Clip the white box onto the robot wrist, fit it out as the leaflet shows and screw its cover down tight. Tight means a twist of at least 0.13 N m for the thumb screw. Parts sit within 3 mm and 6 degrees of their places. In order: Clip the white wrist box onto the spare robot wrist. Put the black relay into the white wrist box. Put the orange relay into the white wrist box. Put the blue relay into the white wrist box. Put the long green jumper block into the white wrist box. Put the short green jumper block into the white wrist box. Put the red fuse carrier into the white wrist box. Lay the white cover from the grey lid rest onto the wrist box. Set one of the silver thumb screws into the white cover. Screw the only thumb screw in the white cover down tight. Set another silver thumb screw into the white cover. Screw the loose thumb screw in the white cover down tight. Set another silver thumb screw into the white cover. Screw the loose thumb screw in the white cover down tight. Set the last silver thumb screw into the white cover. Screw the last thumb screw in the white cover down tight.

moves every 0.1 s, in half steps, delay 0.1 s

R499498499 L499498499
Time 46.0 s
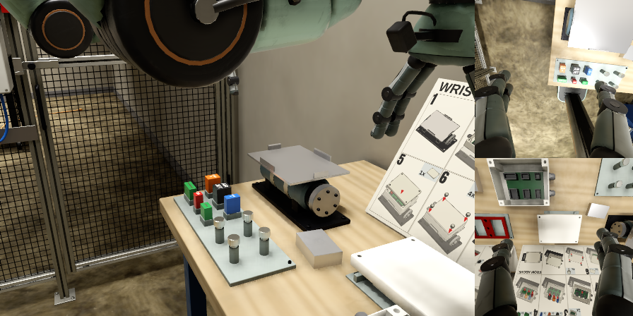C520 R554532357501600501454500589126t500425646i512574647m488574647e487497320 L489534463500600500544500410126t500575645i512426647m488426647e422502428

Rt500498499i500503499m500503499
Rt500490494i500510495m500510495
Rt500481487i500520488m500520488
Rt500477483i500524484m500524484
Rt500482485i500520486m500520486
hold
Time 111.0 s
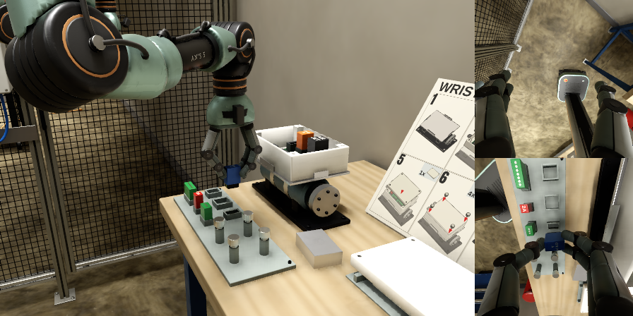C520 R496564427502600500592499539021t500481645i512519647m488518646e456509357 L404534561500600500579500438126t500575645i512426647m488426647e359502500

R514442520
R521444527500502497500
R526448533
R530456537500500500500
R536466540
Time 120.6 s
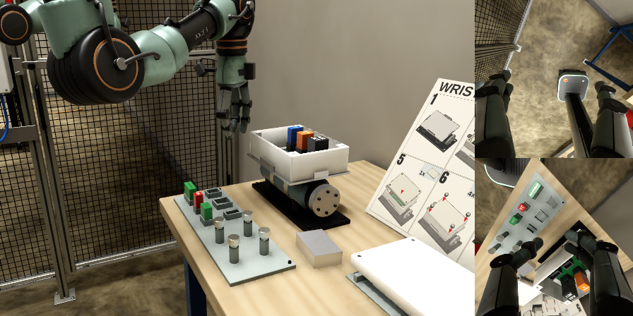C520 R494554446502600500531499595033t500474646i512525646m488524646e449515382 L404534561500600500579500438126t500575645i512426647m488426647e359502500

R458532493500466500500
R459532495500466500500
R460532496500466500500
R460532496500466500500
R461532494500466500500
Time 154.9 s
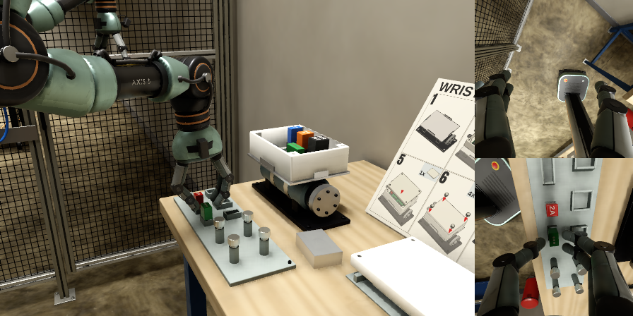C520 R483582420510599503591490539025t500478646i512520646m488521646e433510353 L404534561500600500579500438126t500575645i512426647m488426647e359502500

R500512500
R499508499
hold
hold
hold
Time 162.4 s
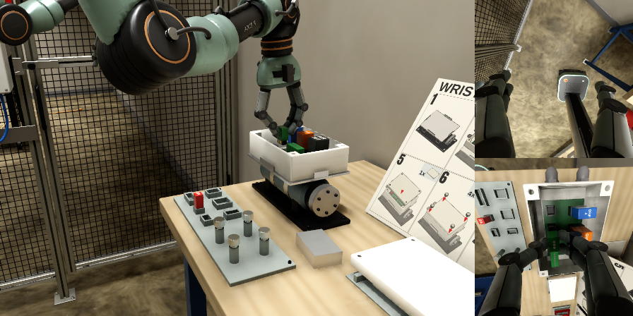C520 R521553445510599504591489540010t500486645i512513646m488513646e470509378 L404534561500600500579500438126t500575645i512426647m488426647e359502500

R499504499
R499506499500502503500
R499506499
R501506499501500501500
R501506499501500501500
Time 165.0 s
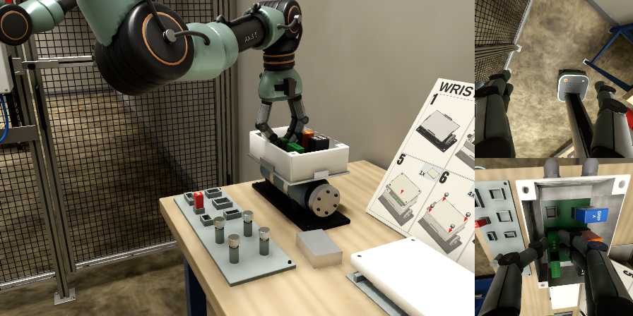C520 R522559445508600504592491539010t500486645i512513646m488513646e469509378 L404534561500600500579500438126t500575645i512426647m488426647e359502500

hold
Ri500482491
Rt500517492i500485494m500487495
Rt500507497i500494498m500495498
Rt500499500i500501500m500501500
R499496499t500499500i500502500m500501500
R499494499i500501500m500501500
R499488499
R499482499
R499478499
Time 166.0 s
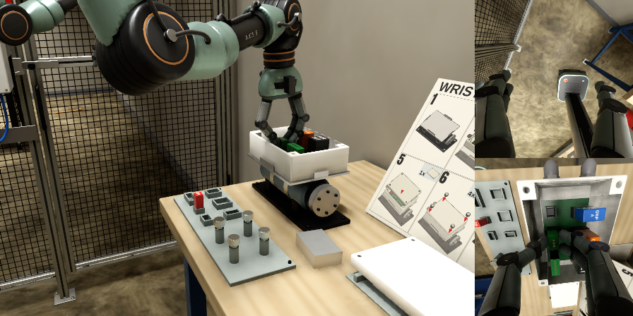C520 R522557444508600504592491539015t500484645i512515647m488515646e470509378 L404534561500600500579500438126t500575645i512426647m488426647e359502500

R496474499
R482470495
R463472488497498500500i500501500
R444484482t500499500m500501500
R431498477
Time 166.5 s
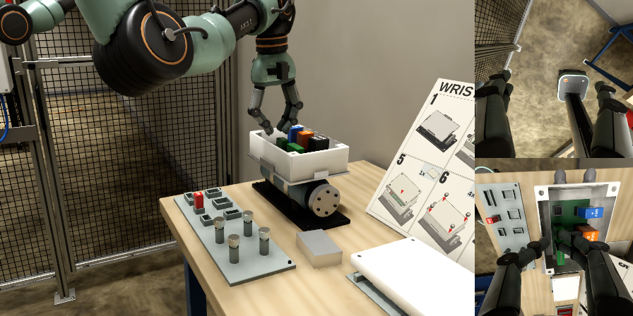C520 R515551442508600503591491540014t500484645i512516647m488515646e467510375 L404534561500600500579500438126t500575645i512426647m488426647e359502500

R427508476
R427514476
R431522477
R435530479
R441538482
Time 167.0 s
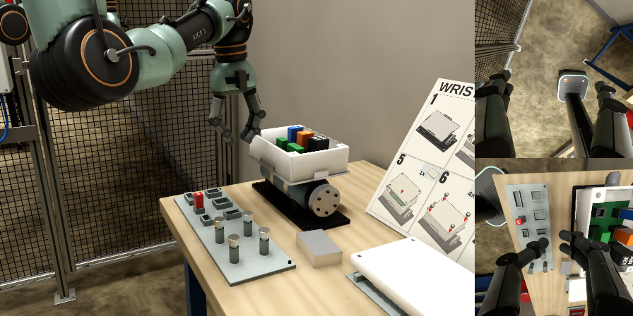C520 R496556436508600503591491540016t500483645i512516647m488516646e449513367 L404534561500600500579500438126t500575645i512426647m488426647e359502500

R445544486
R446546488
R445548486
R451550486
R461552488
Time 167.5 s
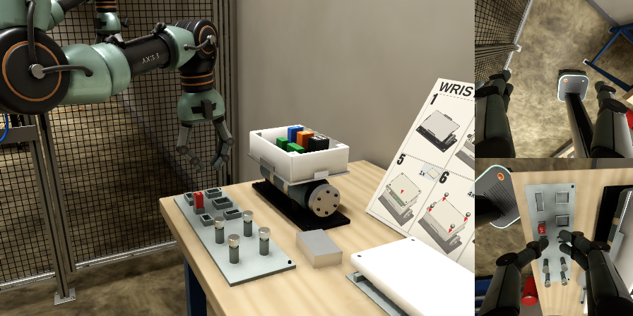C520 R482568433508600503591491540016t500483645i512516647m488516646e433514366 L404534561500600500579500438126t500575645i512426647m488426647e359502500

R476544492
R490530496
R497514497
hold
hold
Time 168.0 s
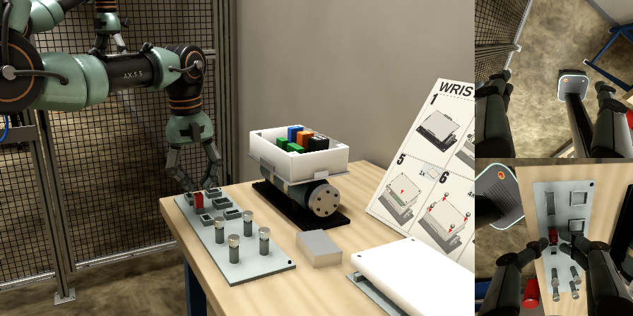C520 R478577432508600503591491540016t500483645i512516647m488516646e426513366 L404534561500600500579500438126t500575645i512426647m488426647e359502500

hold
R500500497t500496501i500503500m500504501
R501504496
R501512496t500497500i500503500m500503500
R500518497
R499520499
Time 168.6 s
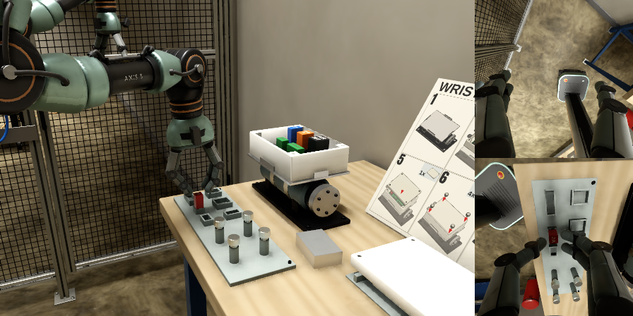C520 R478580431508600503591491540022t500480645i512519647m488519647e426513366 L404534561500600500579500438126t500575645i512426647m488426647e359502500

R499518499
R499512499
R501506499
R500504497
hold
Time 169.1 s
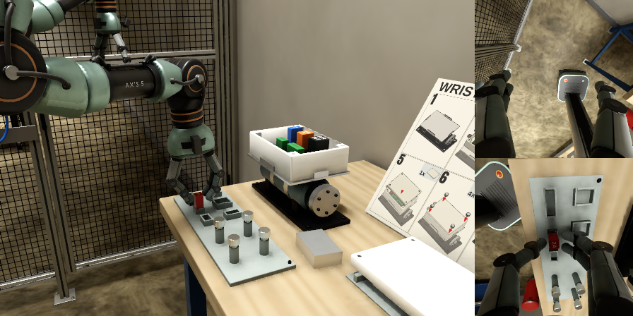C520 R478583431508600503591491540022t500480645i512519647m488519646e427513366 L404534561500600500579500438126t500575645i512426647m488426647e359502500

hold
R499498499
Rt500504500i500495500m500496500
Ri500494500m500495500
Rt500504500
Rt500504500i500494500m500495500
Rt500504500i500494500m500495500
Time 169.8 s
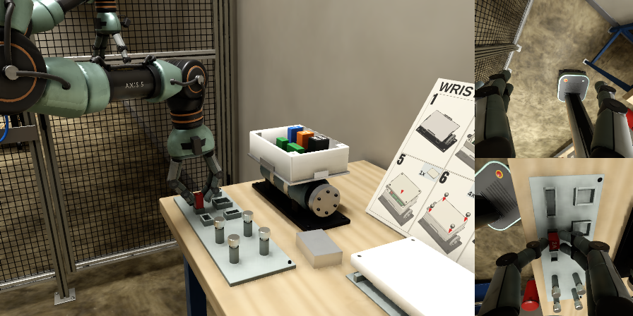C520 R478583431508600503591491540014t500483645i512514647m488515647e427513366 L404534561500600500579500438126t500575645i512426647m488426647e359502500

Rt500499500i500499499m500495500
Rt500503499i500496498m500498499
Rt500509496i500493496m500495497
Rt500515494i500490496m500492496
Rt500515494i500490496m500491496
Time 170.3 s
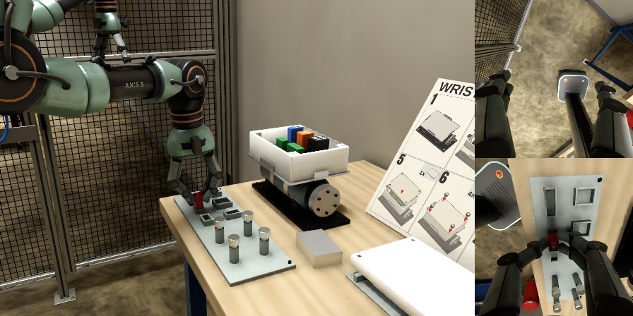C520 R478583431508600503591491540010t500485645i512512646m488513646e427513366 L404534561500600500579500438126t500575645i512426647m488426647e359502500

hold
Ri500490496
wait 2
R499494499
R500488500
R500478500
R501468499
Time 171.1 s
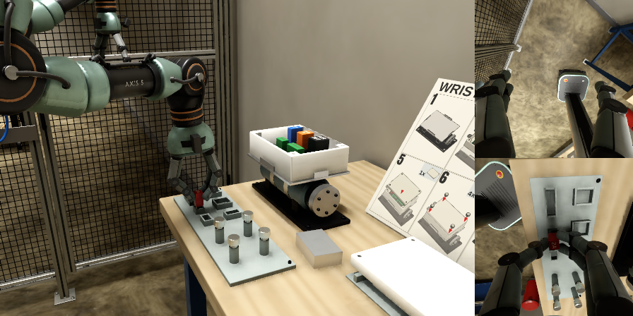C520 R479581431508600503591491540010t500486645i512512646m488513646e426513366 L404534561500600500579500438126t500575645i512426647m488426647e359502500

R504458499
R510450502
R517444506
R524442508
R531444512
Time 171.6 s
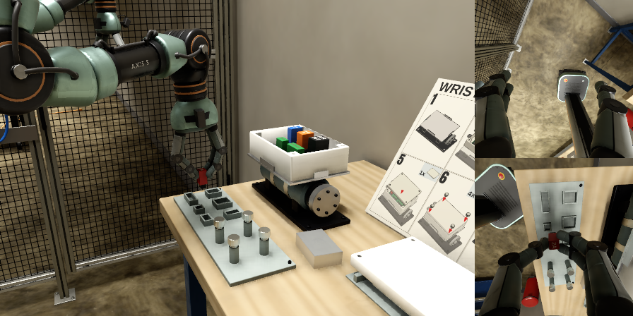C520 R482567433508600503591491540010t500486645i512512646m488513646e431514365 L404534561500600500579500438126t500575645i512426647m488426647e359502500

R538448513
R539448515
R539448515
R542450515
R544454516
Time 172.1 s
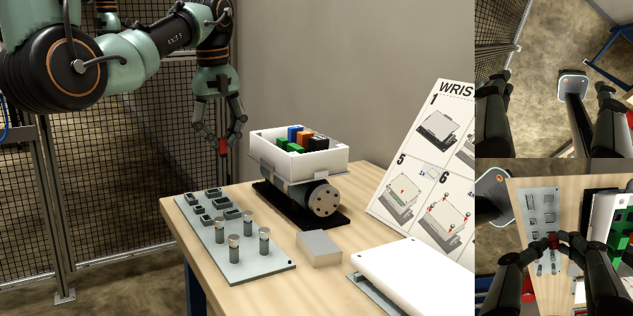C520 R493553437508600503591491540010t500486645i512512646m488513646e447514369 L404534561500600500579500438126t500575645i512426647m488426647e359502500

R545460521
R546468528
R546480533
R549488539
R549494539
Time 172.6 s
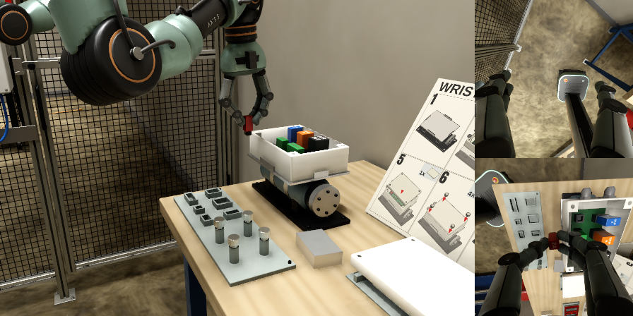C520 R506546446508600503591492540010t500486645i512512646m488513646e461513380 L404534561500600500579500438126t500575645i512426647m488426647e359502500

R546498539
R540506533
R533514523
R522520512
R510524504
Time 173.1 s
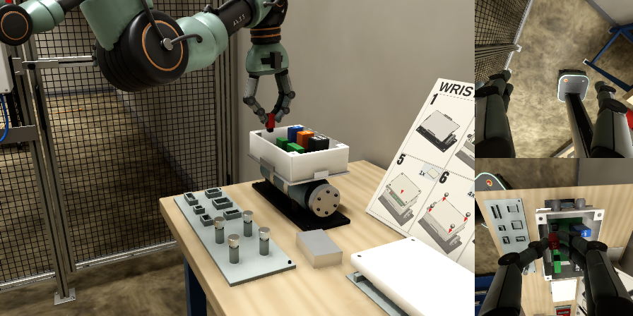C520 R517549454508600502591492540010t500486645i512512646m488513646e466511389 L404534561500600500579500438126t500575645i512426647m488426647e359502500

R503518500
R500512497
R499506499
hold
hold
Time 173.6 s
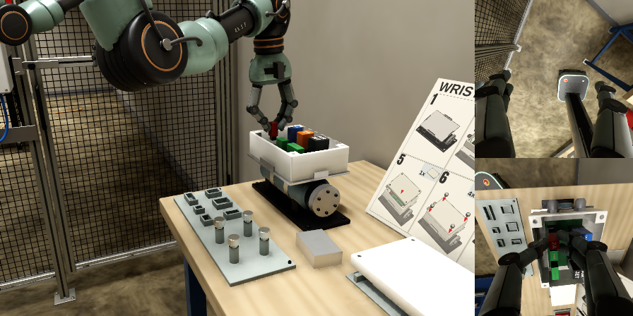C520 R518553454508600503591491540010t500486645i512512646m488513646e466511389 L404534561500600500579500438126t500575645i512426647m488426647e359502500

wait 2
R497500497
R497504500
R497506500500500503500
R499504499
R499504499
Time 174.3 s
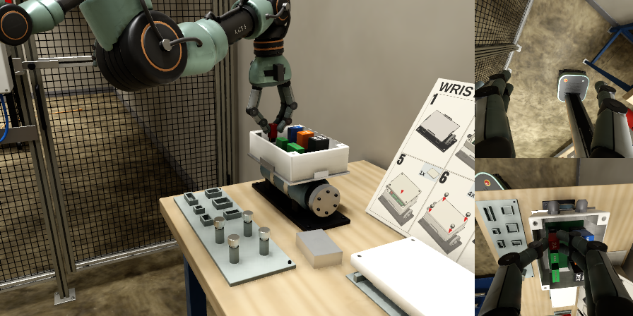C520 R517554454507600503591493540010t500486645i512512646m488513646e466511390 L404534561500600500579500438126t500575645i512426647m488426647e359502500

R499504499
R499504499
R499504499
R499504499
R499506499
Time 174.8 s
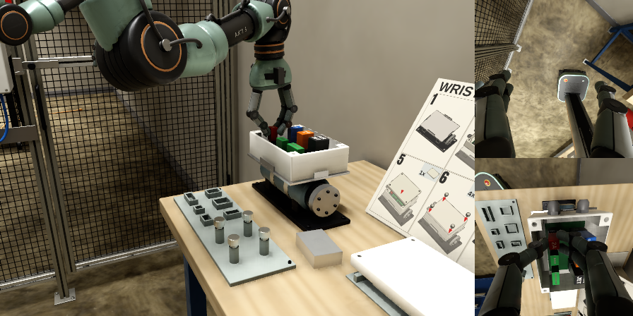C520 R517556454507600503591493540010t500486645i512512646m488513646e465511390 L404534561500600500579500438126t500575645i512426647m488426647e359502500

R499506499
R499506499
R499506499t500513494i500491497m500491496
R499506499
R499506499
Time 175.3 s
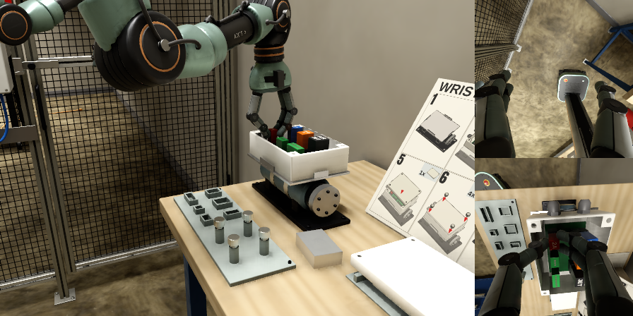C520 R517557455507600503591492540009t500486645i512512646m488513646e465511390 L403534561500600500579500438126t500575645i512426647m488426647e359502500

R499508499
R499498499
hold
R500498497
hold
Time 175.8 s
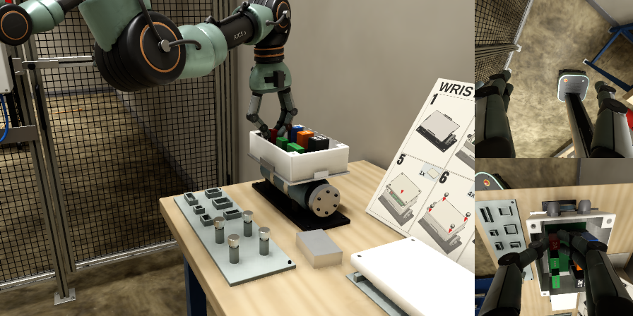C520 R517557455507600503591493540009t500486644i512513647m488513646e465511390 L404534561500600500579500438126t500575645i512426647m488426647e359502500

hold
hold
R499500499
R499504499
R499508499
hold
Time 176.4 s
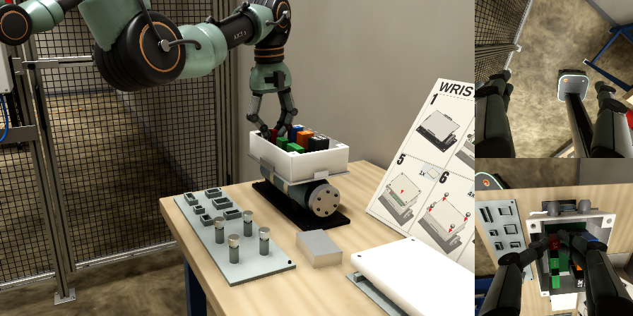C520 R517557455507600503591492540009t500487644i512513647m488513646e465511390 L403533561500600500579500438126t500575645i512426647m488426647e359502500

Ri500489496m500490497
R500508497
hold
R497508497
R497508497
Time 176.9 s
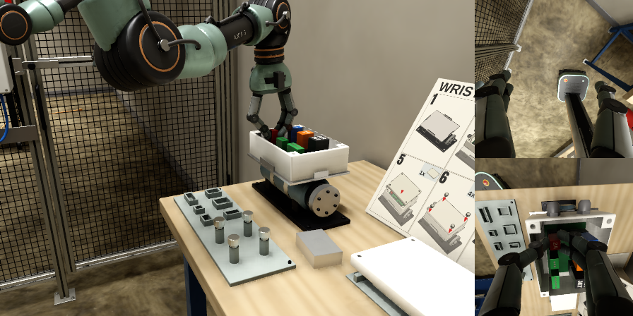C520 R517558455507600503591492540009t500487644i512513647m488513646e465511390 L403534561500600500579500438126t500575645i512426647m488426647e359502500

hold
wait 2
R499510496t500515493i500486494m500486494
R497512497t500516493i500485494m500485494
R497512497
R497512497
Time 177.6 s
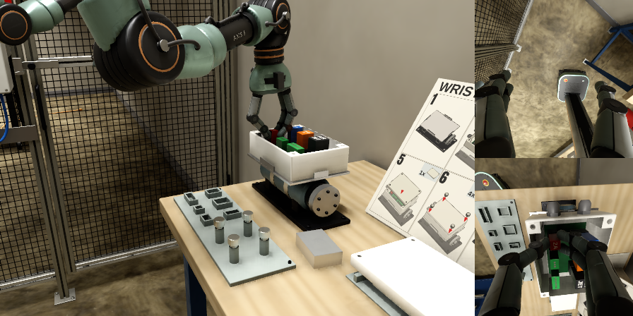C520 R517558455507600503591492540009t500487644i512512647m488513646e465511390 L403534561500600500579500438126t500575645i512426647m488426647e359502500

R496512496
hold
R497512497
R497514497
hold
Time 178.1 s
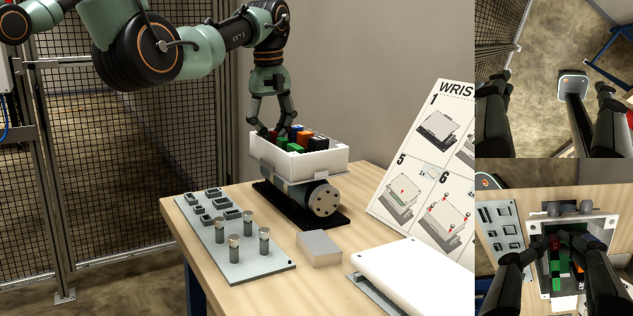C520 R517559455508600503591492540008t500487644i512512646m488513646e465511390 L403533561500600500579500438126t500575645i512426647m488426647e359502500

R497514497
hold
R497516497
hold
hold
R497510497
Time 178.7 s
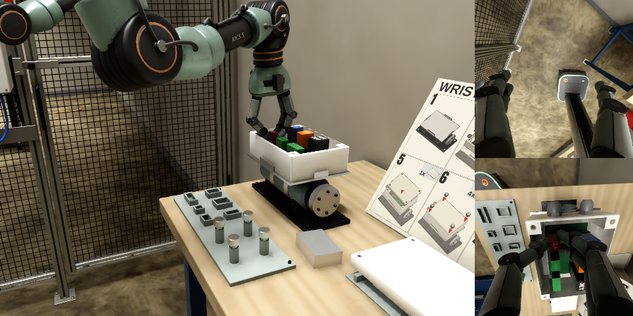C520 R517559455508600503591492540008t500487644i512512646m488513645e465511390 L403533561500600500579499438126t500575645i512426647m488426647e359502500

R499506496
R499504496
R499502496499502501500
R499502496
hold
